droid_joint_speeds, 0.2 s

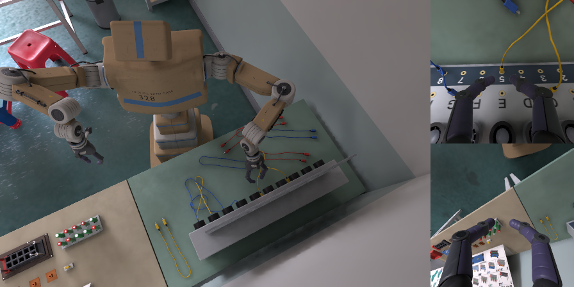R joints 148 39 -122 120 -75 28 89, 370 -298 1083, 20 -5 -98, 26 97 0, 25, tips 0 -21 146, 0 21 146. L joints 104 55 -108 108 -70 -25 71, 483 406 925, 48 18 -86, -36 93 -1, 26, tips 0 22 146, 0 -21 147. Torso joints 483. Base. Camera 730 169 2144, -34 4 -94, 11 99 1

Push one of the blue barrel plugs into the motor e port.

[-0.01, 0.00, 0.00, 0.00, 0.01, -0.01, 0.00, 0.80, 0.000, 0.000, 0.000, 0.000, 0.000, 0.000, 0.67, -0.24, -0.51, 0.59, -0.44, 0.19, 1.35, 0.80, 0.000, 0.000, 0.000, 0.000, 0.000, 0.000, 0.003, 0.000, 0.000, 0.00]
